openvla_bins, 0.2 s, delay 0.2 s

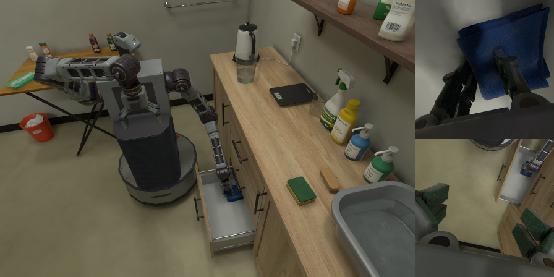R -253 -61 923, 5 72 70, 98 -16 9, 112. L 148 385 1679, 22 70 68, 97 -21 -10, 41. Camera 1578, -6 -72 -69

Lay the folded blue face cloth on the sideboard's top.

128 128 128 128 128 128 255 128 128 129 128 129 127 31
